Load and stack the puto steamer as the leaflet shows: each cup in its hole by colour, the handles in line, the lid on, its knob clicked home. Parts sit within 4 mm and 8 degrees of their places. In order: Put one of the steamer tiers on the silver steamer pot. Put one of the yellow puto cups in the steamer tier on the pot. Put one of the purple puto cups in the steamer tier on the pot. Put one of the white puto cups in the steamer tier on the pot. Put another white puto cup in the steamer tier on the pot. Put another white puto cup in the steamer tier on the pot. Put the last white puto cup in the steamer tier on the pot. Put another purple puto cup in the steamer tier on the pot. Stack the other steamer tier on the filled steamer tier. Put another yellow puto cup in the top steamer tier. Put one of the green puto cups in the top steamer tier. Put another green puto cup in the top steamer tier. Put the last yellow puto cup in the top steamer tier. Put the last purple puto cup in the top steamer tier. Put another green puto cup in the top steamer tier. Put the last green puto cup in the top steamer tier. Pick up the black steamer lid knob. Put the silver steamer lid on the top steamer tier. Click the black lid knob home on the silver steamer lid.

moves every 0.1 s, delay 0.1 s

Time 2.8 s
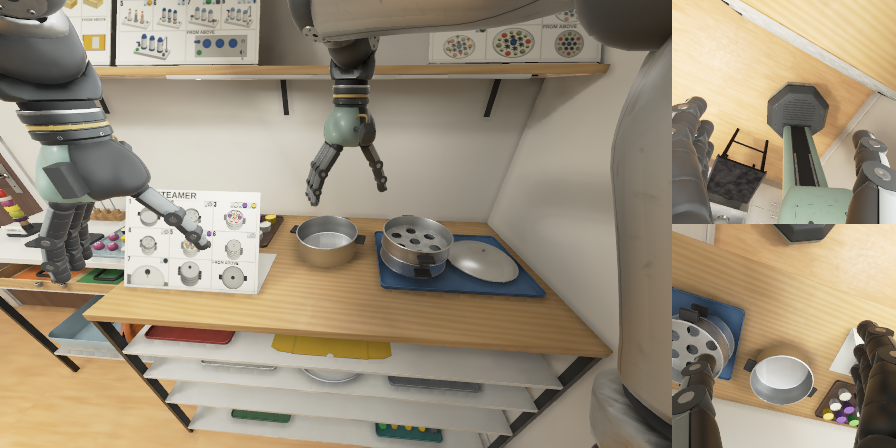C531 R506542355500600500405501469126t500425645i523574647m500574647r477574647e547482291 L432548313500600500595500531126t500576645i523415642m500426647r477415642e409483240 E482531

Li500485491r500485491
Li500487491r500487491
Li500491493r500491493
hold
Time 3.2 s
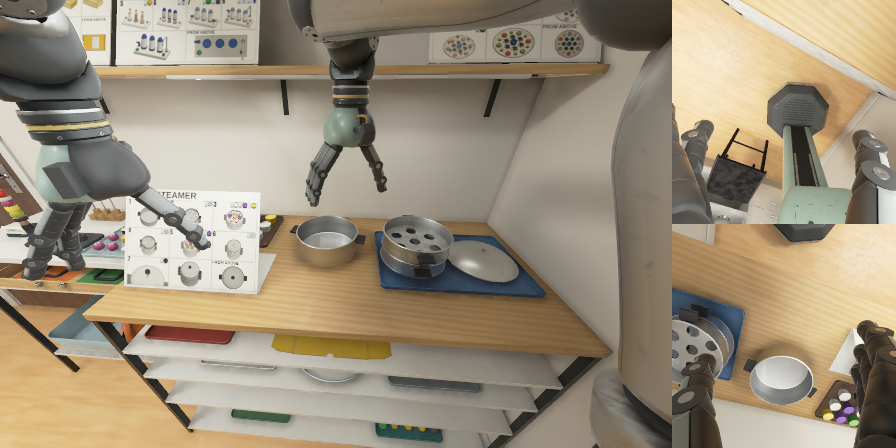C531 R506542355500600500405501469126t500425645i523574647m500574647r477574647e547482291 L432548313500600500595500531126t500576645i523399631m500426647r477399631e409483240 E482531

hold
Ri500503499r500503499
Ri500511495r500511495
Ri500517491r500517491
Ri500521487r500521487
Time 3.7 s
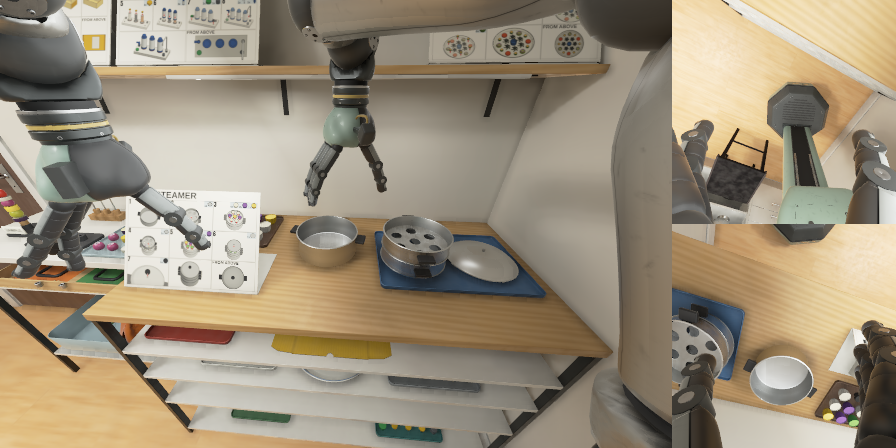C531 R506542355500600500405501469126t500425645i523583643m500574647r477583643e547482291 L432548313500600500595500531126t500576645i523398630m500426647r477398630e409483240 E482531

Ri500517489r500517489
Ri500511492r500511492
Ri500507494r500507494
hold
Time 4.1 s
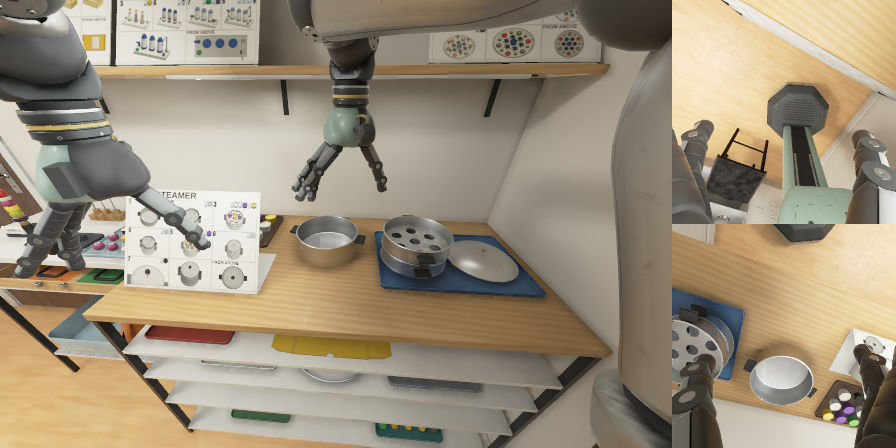C531 R506542355500600500405501469126t500424645i523600631m500574647r477600631e547482291 L432548313500600500595500531126t500576645i523398630m500426647r477398630e409483240 E482531

hold
L500500499
R501500499e503499504 Le497499502
Re507496507 Le494497503
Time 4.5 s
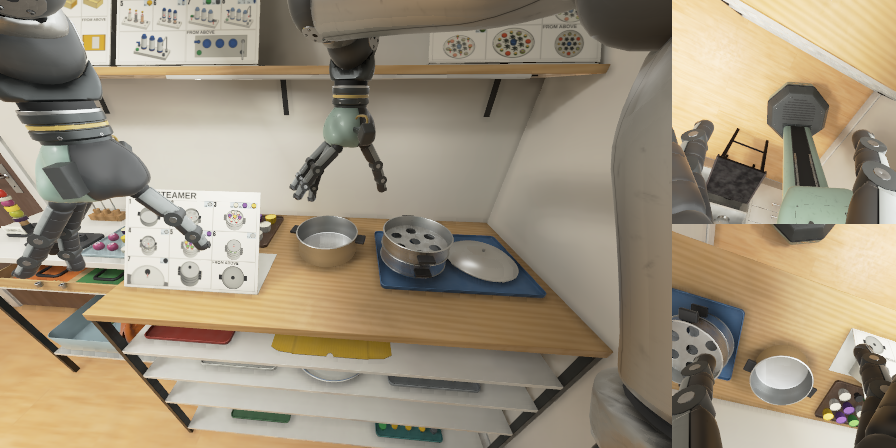C531 R506543355500600500405500469126t500424645i523602629m500574647r477602629e547483291 L432549313500600500595500531126t500576645i523398630m500426647r477398630e409483240 E482531

Re509494509 L501500498e492495504
Re511493510 Le491494504
Re512491511 Le490492505
Re513490511 Le489491505
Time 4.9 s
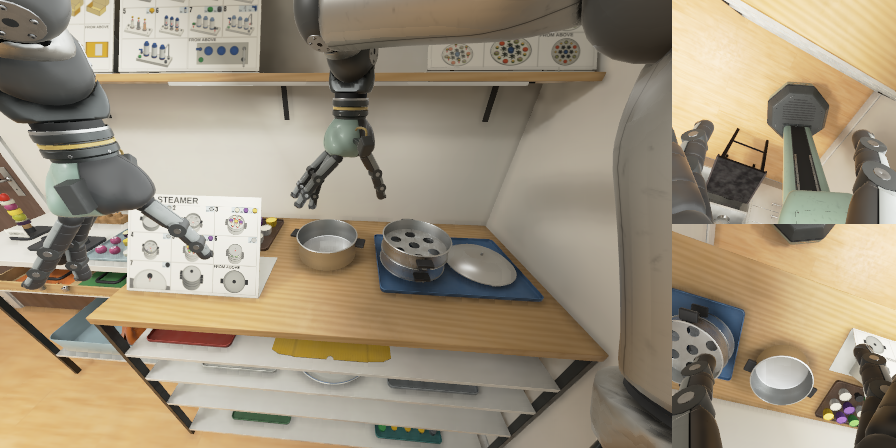C531 R506548355501600500405501469126t500424645i523602629m500574647r477602629e553484295 L432554312500600500595500531126t500576645i523398630m500426647r477398630e405485241 E482531

Re513489512 L500500499e488490506
Re513488513 Le488489507
Re512488512 Le489488507
Re510488512 Le490488507
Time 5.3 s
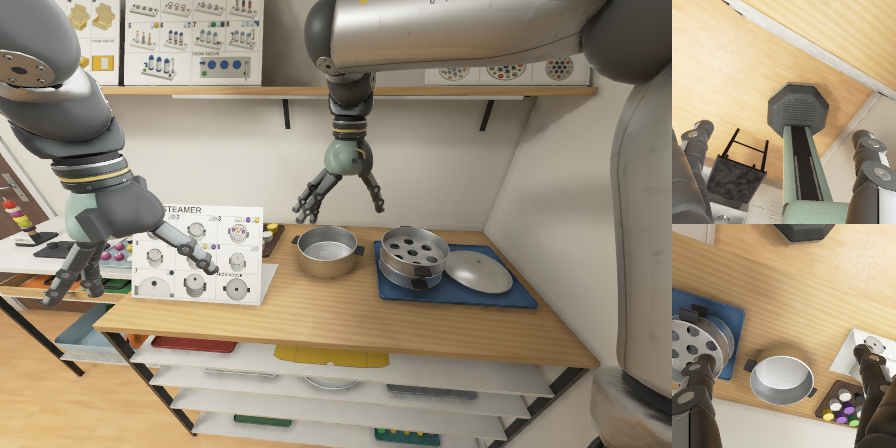C531 R506558355501600500405501469126t500424645i523602629m500574647r477602629e559488300 L432564312500600500595500531126t500576645i523398630m500426647r477398630e400490243 E482531

Re509488511 Le491488507
Re508488511 Le491489507
Re506490510 Le492490507
Re505490509 L501499499e494490506
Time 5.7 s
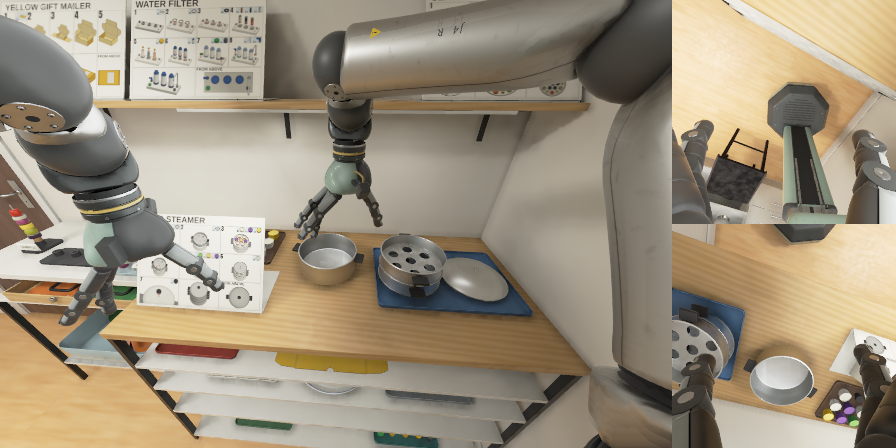C531 R506566355501600500405501469126t500424645i523602629m500574647r477602629e563491304 L432572312500600500595500531126t500576645i523398630m500426647r477398630e396493246 E482531

Re504492508 Le495491506
Re503493507 Le496493505
Re501495505 Le497495504
R500498498 L500498498
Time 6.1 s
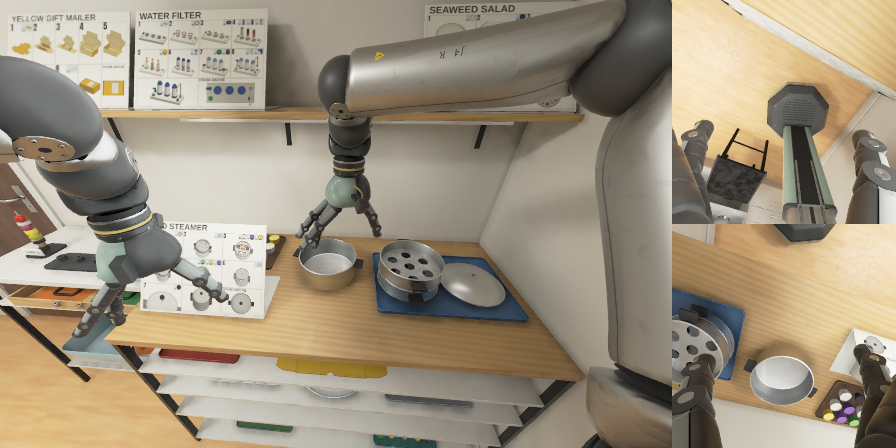C531 R506572355501600500405501469126t500424645i523602629m500574647r477602629e565493306 L432577312500600500595500531126t500576645i523398630m500426647r477398630e393495247 E482531

Re499498503 Le500498503
hold
hold
hold
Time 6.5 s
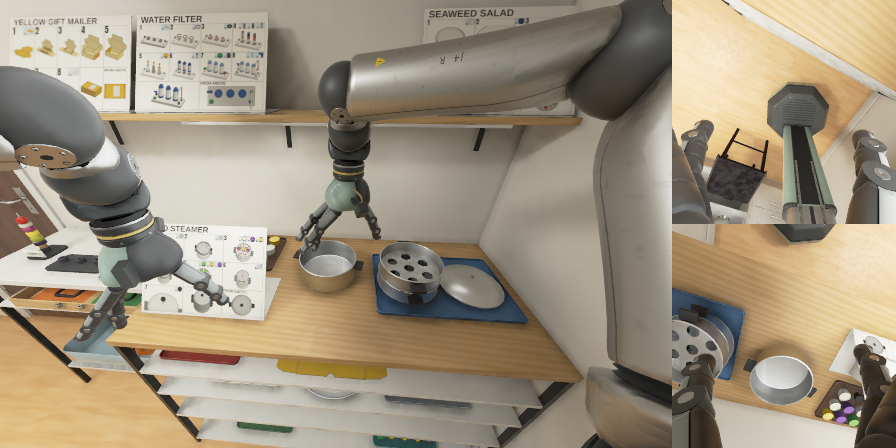C531 R506573355501600500405501469126t500424645i523602629m500574647r477602629e565493307 L432578312500600500595500531126t500576645i523398630m500426647r477398630e393495247 E482531

hold
hold
L501499499 B501500495
B504500487
B507501477
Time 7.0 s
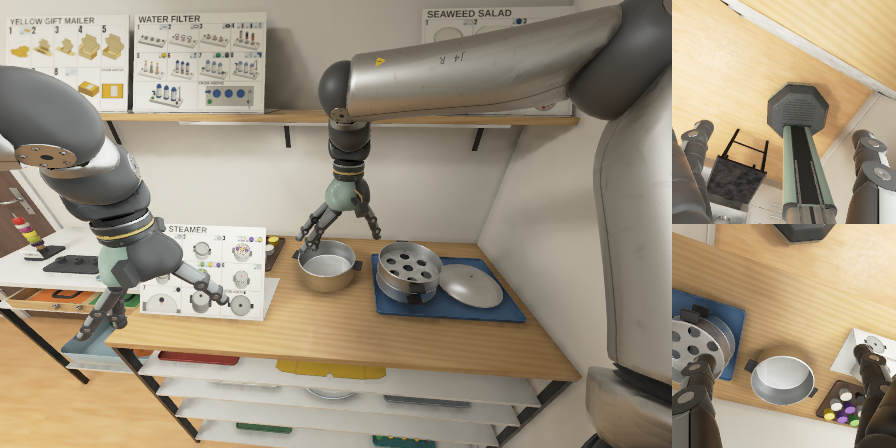C531 R506572355501600500405501469126t500424645i523602629m500574647r477602629e565493307 L432578312500600500595500531126t500576645i523398630m500426647r477398630e393495248 E482531

B510501468
B512501459
B515501450
B517501444
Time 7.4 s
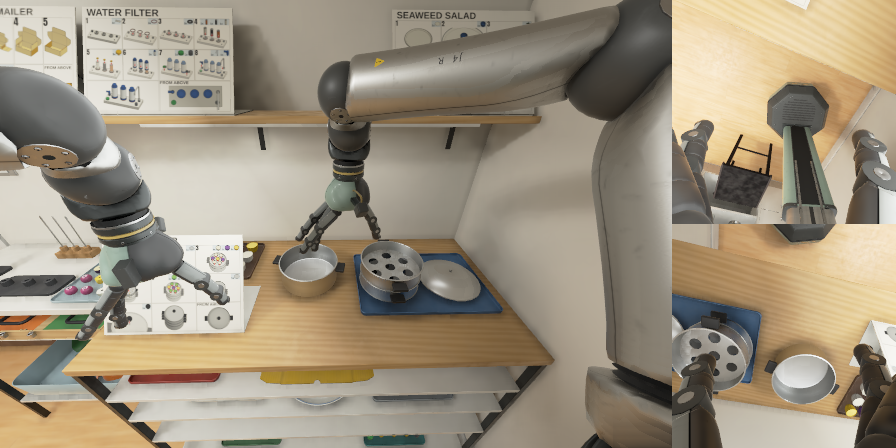C531 R506572355501600500405501469126t500424645i523602629m500574647r477602629e565493307 L432578313500600500595500531126t500576645i523398630m500426647r477398630e393495248 E482531

B519501436
B521500431
B522500427
R502500500 B522501424
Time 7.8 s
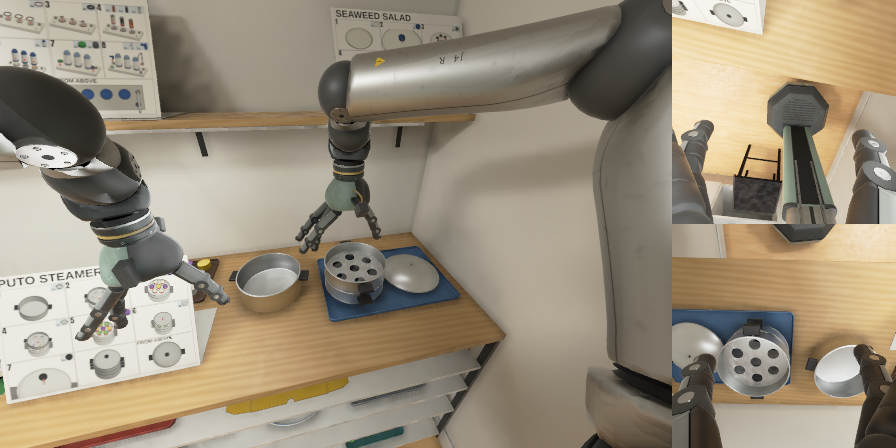C531 R506572355501600500405501469126t500424645i523602629m500574647r477602629e565493307 L432578312500600500595500531126t500576645i523398630m500426647r477398630e393495247 E482531

B523501420
B524501419
B525501419
B524501421
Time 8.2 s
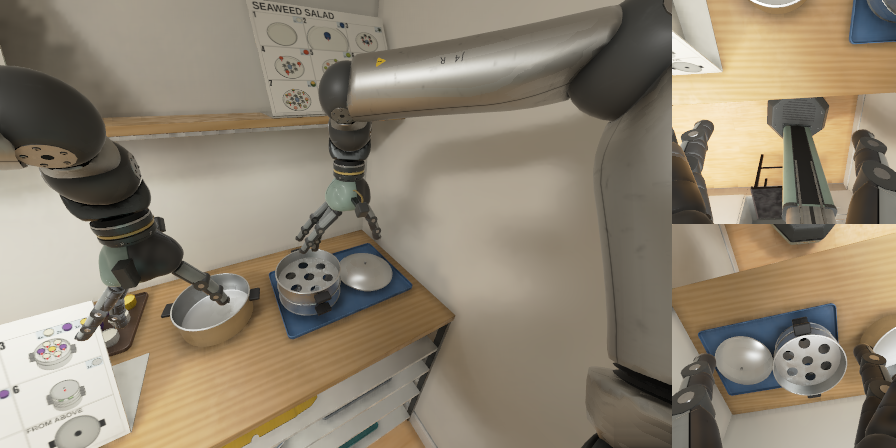C531 R506572355500600500405500469126t500424645i523602629m500574647r477602629e565493307 L432578312500600500595500531126t500576645i523398630m500426647r477398630e393495247 E482531

B523500422
B522500426
B521501430
B519501437
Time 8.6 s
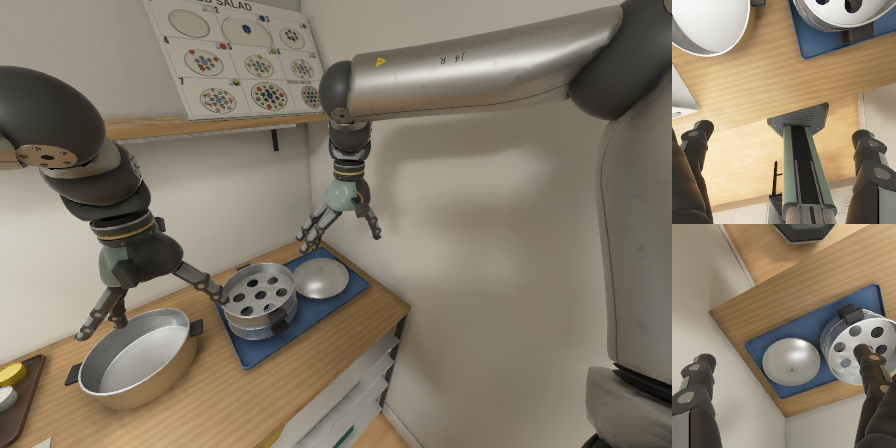C531 R506573355500600500405500469126t500424645i523602629m500574647r477602629e565493306 L432578312500600500595500531126t500576645i523398630m500426647r477398630e393495247 E482531

B517501442
B514501450
B513501456
B510500465
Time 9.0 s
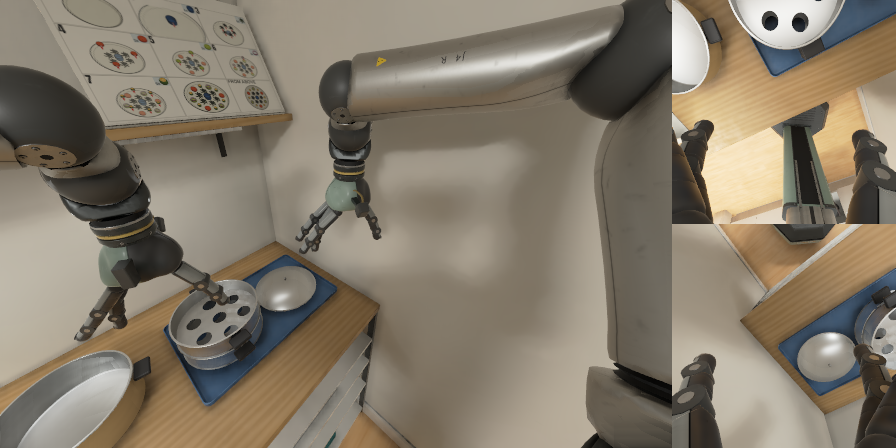C531 R506572355500600500405500469126t500424645i523602629m500574647r477602629e565493306 L432578312500600500595500531126t500576645i523398630m500426647r477398630e393495247 E482531

B507500475
B505500484
hold
hold
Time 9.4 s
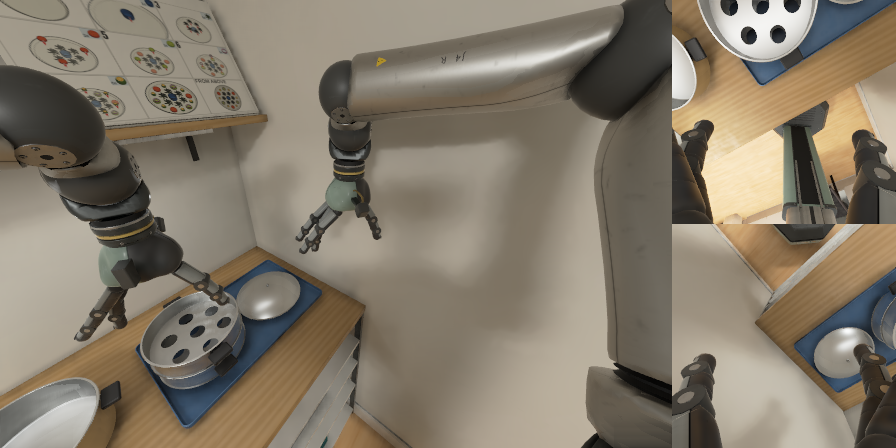C531 R506572355500600500405500469126t500424645i523602629m500574647r477602629e565493306 L432578312500600500595500531126t500576645i523398630m500426647r477398630e393495247 E482531

hold
hold
hold
hold
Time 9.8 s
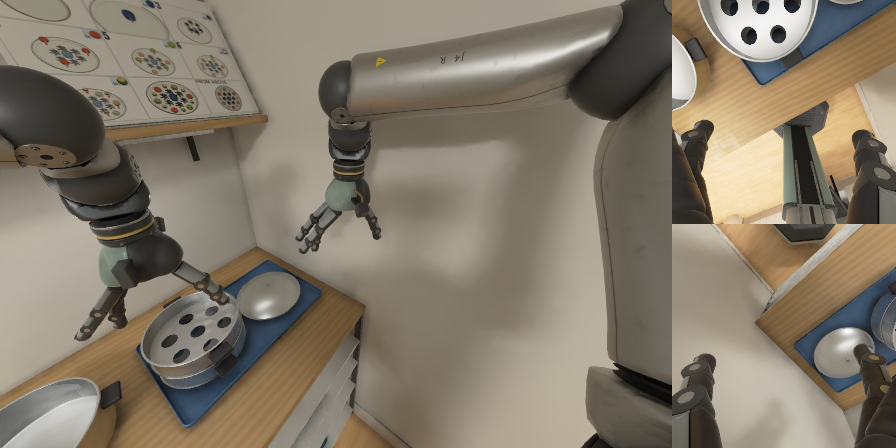C531 R506572355500600500405501469126t500424645i523602629m500574647r477602629e565493307 L432578312500600500595500531126t500576645i523398630m500426647r477398630e393495247 E482531

R494504496500498500500t500502500m500499500 L496505503500498500500t500498500m500502500
R485509492500496500500t500505500m500495500 L491512508500496500500t500495500m500505500
R476514490500495500500t500508500m500492500 L486516512500495500500t500492500m500508500
R470517490500493500500t500510500m500490500 L482519515500494500500t500490500m500510500
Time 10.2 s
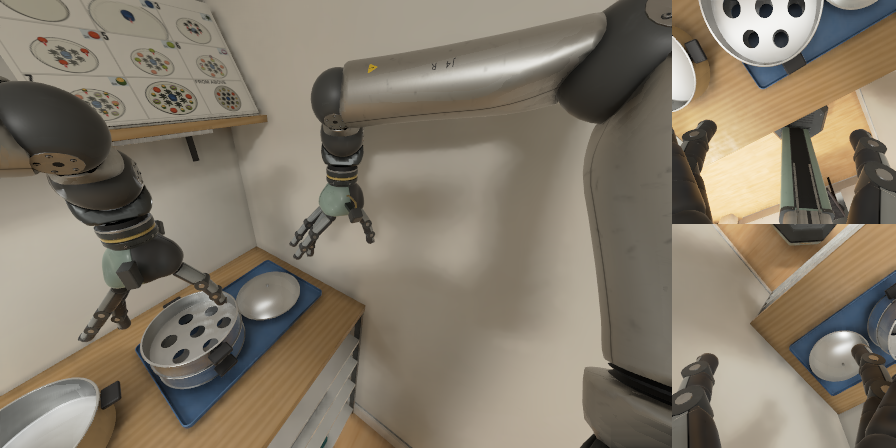C531 R500576353500600500406500465121t500429645i523602629m500568647r477602629e561495309 L428582316500600500594500535122t500571645i523398630m500431647r477398630e392498250 E482531

R467520488500492500500t500510500m500490500 L479523518500492500500t500490500m500510500
R464521486500491500500t500509500m500489500 L477526520501491500500t500491500m500511500
R461523485500491501500t500507499m500489499e470509508 L477528521501491500500t500493500m500511500
R460523484500491501500t500506499m500489499 L477529522501490500500t500494500m500511500
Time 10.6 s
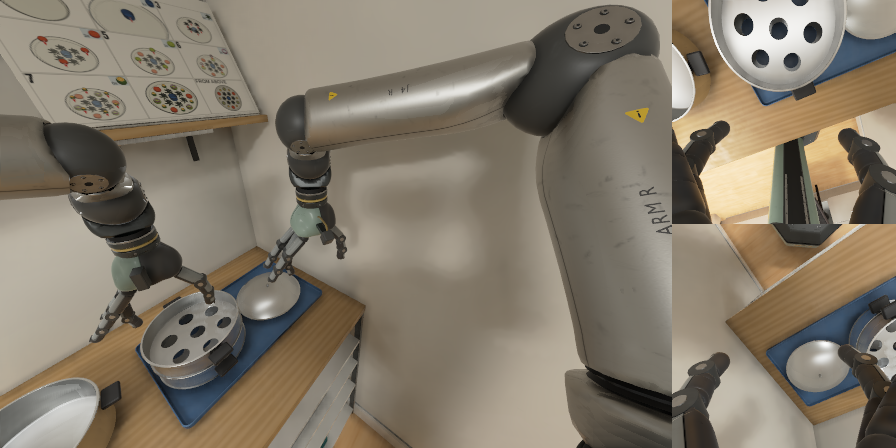C531 R482587347501600500413501451095t500441645i523602629m500553647r477602629e551498312 L417595326500600500588500548095t500559646i523398630m500446647r477398630e390504256 E482531

R461524484501490501500t500506500m500490500 L476530523501490501500t500494499m500511500
R464524485501491501500t500507500m500494500 L476529522500491501500t500493499m500510500
R465524485500491501500t500508500m500494500 L476527522500491500500t500492499m500504500e497525521
R464524484500491500500t500509500m500495500 L475525523501491500500t500492500m500504500e497527520
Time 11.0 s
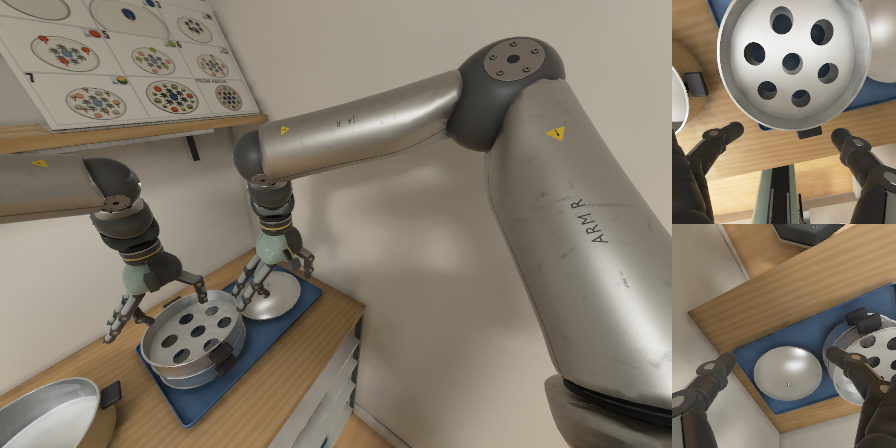C531 R467597341500600500419501441081t500447645i523602629m500546646r477602629e537504315 L408607335500600499581500559079t500553645i523398630m500456647r477398630e389514265 E482531

R463524484500491500500t500509500 L474523524501491500500t500491500
R463526482500491501500t500501500i500500501m500494500r500500501 L473521525501490501500t500499500m500507499
R464527483500491501500t500510500i500498502m500478497r500498502 L473518526501491501500t500489500i500502502m500523497r500502502
R466528483500490501500t500499500i500500501m500501500r500500501e463518494 L473517527500491501500t500501500i500500499m500499500r500500499e511529526
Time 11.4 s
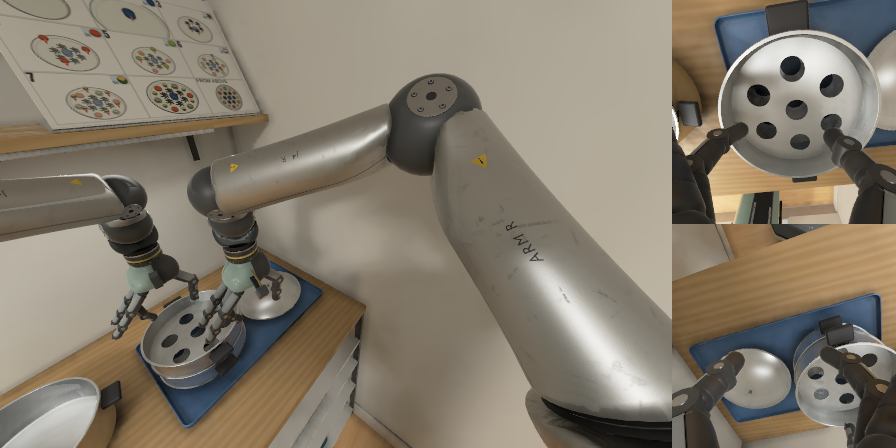C531 R451608334501600500428501430066t500453645i523602629m500536646r477602629e521511314 L396617346500600500572500570065t500547645i523398630m500464646r477398630e391523274 E482531

R468528483500491501500t500502500m500506501 L474515527500491501500t500498500
R471526484501492501500t500503499i500501499m500509501r500501499 L475514525501491500500t500497500i500498498m500491501r500498498
R474522487501493501500t500502499m500505500 L479509522501493500500t500499500i500498498m500495500r500498498
R477517489500493501500m500502500 L483506517501494501500
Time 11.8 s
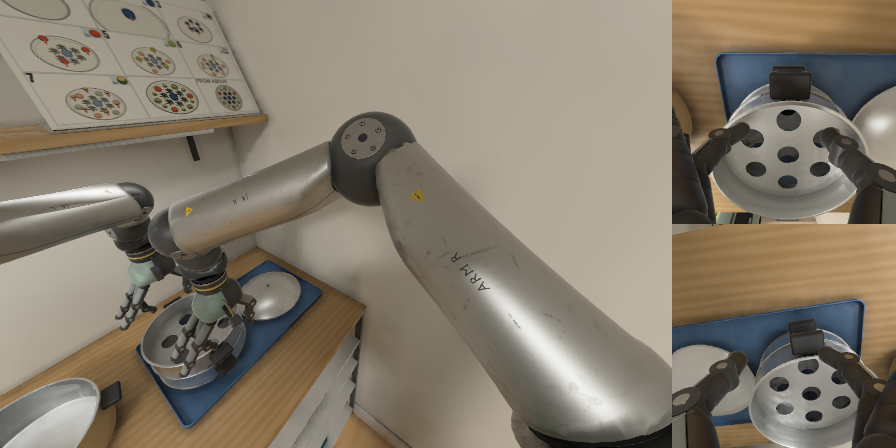C531 R437620328500600501438501422066t500457645i523602629m500541647r477602629e508519310 L384623358501600499562500578066t500543645i523401632m500460647r477401632e399535284 E482531

R483513491500495501500 L489503512501495501500
R490509494500497500500 L492501508500497501500
R496504497 L497500504i500497498r500497498
hold
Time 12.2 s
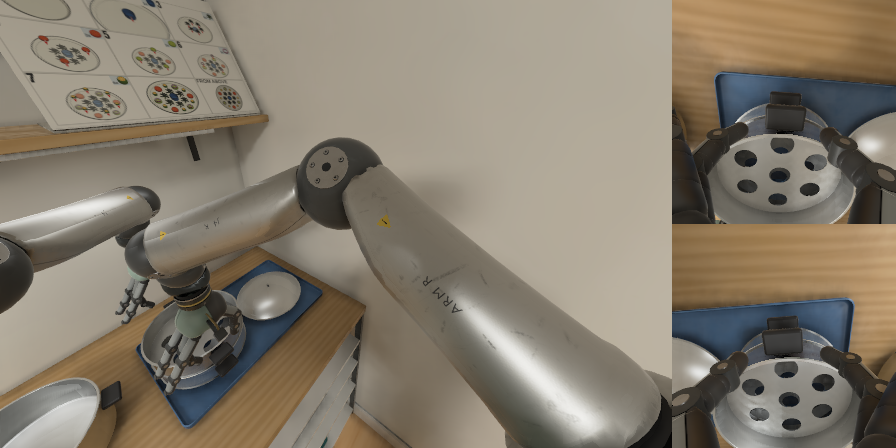C531 R431625325501600500442500419068t500457645i523602629m500542647r477602629e502523308 L380624362500600499558501581067t500544645i523401633m500459647r477401633e406541290 E482531

R502499499 Li500496496r500496496
hold
hold
hold
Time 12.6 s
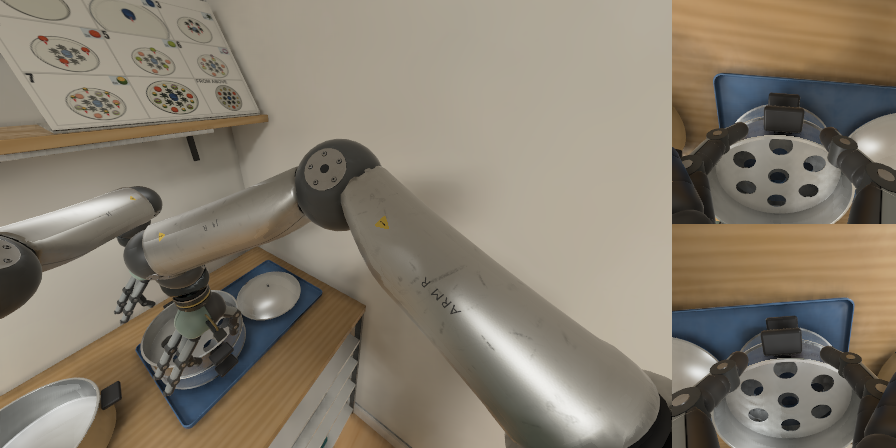C531 R431625325500600500442500419068t500457645i523602629m500542647r477602629e502523308 L380624362500600500558501581068t500544645i523398629m500458647r477398629e406541290 E482531

L502499497
R503498499 L503498496
L503498496
hold
L502499497
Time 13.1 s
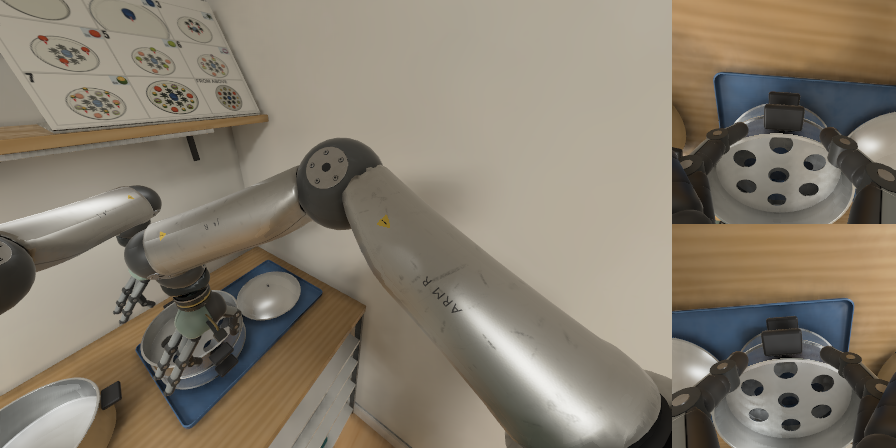C531 R432624325500600500442500419068t500457645i523602629m500542647r477602629e502523308 L380624362500600500558500581068t500544645i523397629m500458647r477397629e405540289 E482531

hold
R502501499 L502500498
R502507500 L502506498
R502513500e498516507 L502513497501499500500
R502516500501499501500e498521510 L501517497
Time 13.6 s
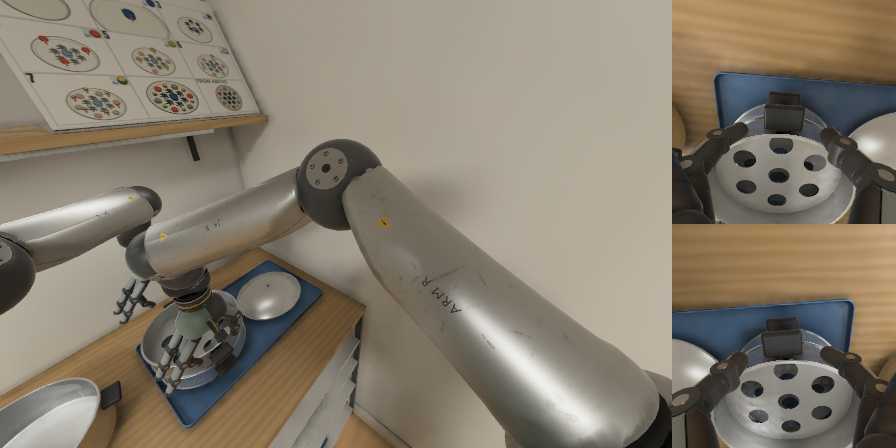C531 R432627325500600500442500419068t500457645i523602629m500542647r477602629e502525310 L380626362500600500558501581068t500544645i523397629m500458647r477397629e404541289 E482531

R501517501 L501517498
R502514500 L502514498
R503510499500500500500 L502509498
R503505499 L502504498
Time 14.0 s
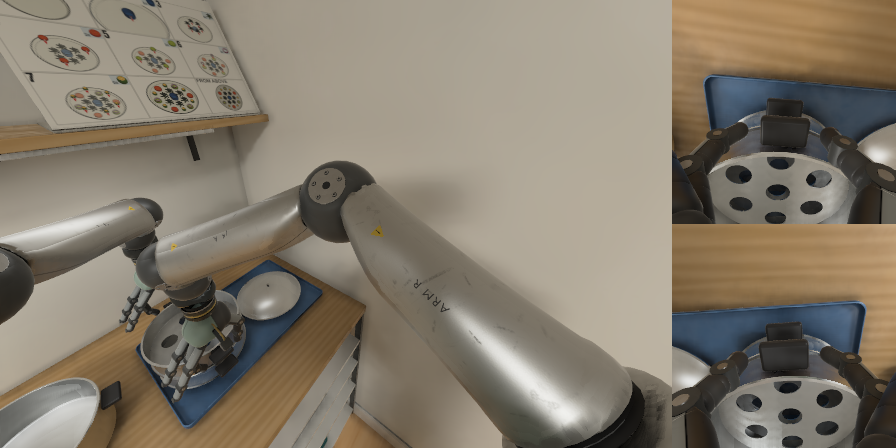C531 R432633326500600501443501418068t500457645i523602629m500542647r477602629e502530312 L380633362500600500558500582068t500544645i523397629m500458647r477397629e403545289 E482531

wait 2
R501499499
Rt500502501m500498500 Lt500499500m500502500
Rt500505501m500495500 Lt500495500m500505500
Rt500505500
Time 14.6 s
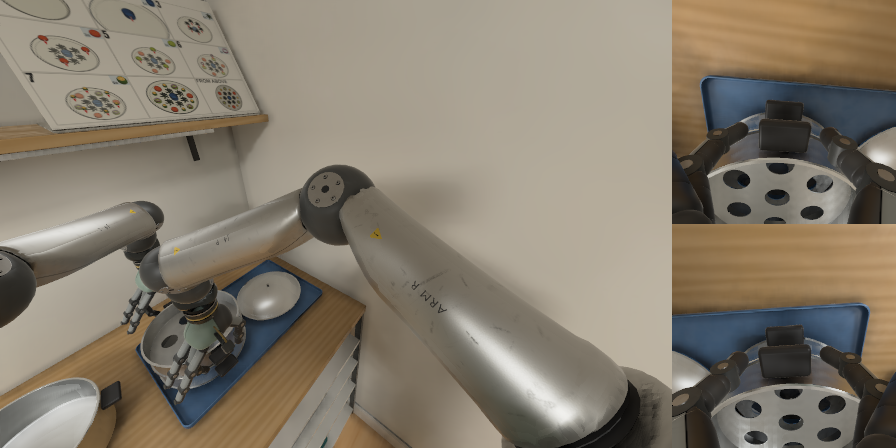C531 R432634326500600501443501418065t500458645i523602629m500540647r477602629e501531312 L380634362500600500558500582065t500543645i523397629m500460647r477397629e403545289 E482531

Rt500505500m500495500 Lt500495500m500505500
Rt500505500m500495500 Lt500495500m500505500
Rt500505500m500495500 Lt500495500m500505500
Rt500505500m500495500 Lt500495500m500505500
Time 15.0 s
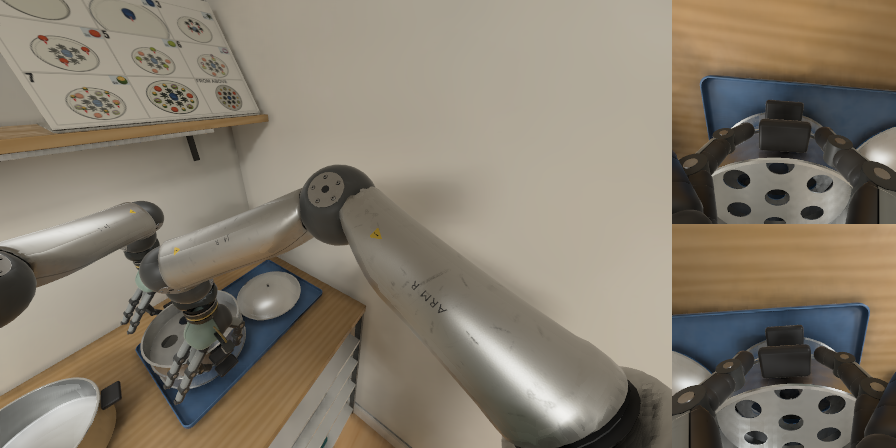C531 R432634326500600501443501418052t500464645i523602629m500534647r477602629e501531312 L380634362500600500558500582052t500537645i523397629m500467647r477397629e403545289 E482531

Rt500505500m500495500 Lt500495500m500505500
Rt500505500m500495500 Lt500495500m500505500
Rt500505500m500499500 Lt500494500m500505500
Rt500505500 Lt500499500m500501500
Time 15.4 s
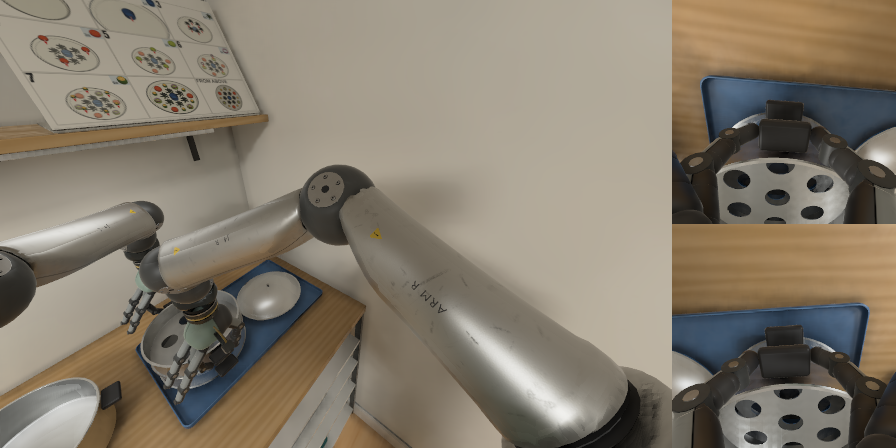C531 R432634326500600501443501418045t500469645i523602629m500532647r477602629e501531312 L380634362500600500558500582045t500533646i523398629m500470647r477398629e403545289 E482531

Rt500507498i500498502m500487497r500498502 Lt500491498i500503502m500513497r500503502
Rt500515496i500495505m500474492r500495505 Lt500483495i500505504m500525492r500505504
Rt500521493i500494505m500465487r500494505 Lt500478493i500506505m500533487r500506505
Ri500494505r500494505 Li500506505r500506505
Rt500522493i500494505m500466487r500494505 Lt500477493i500506505m500533487r500506505
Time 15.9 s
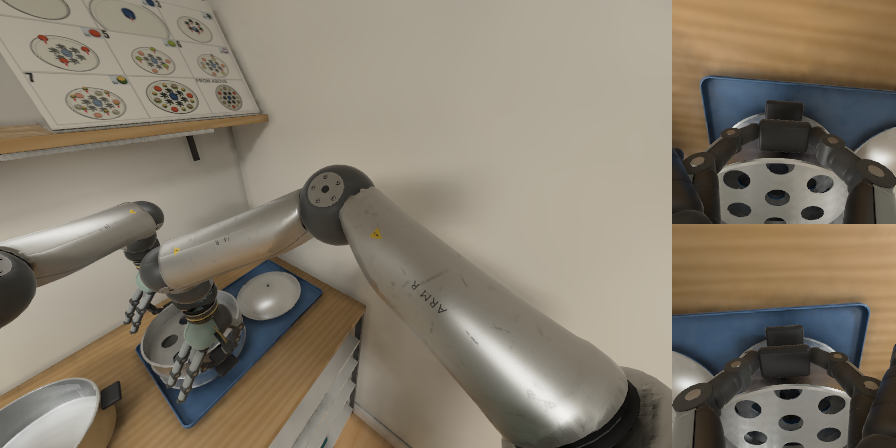C531 R432634326500600501443501418042t500470645i523596635m500529646r477596635e502531312 L380634362500600500558500582042t500531645i523404634m500472646r477404634e403545289 E482531

Ri500494505r500494505 Li500507505r500507505
Ri500493505r500493505 Li500507504r500507504
Li500507504r500507504
Li500507504r500507504
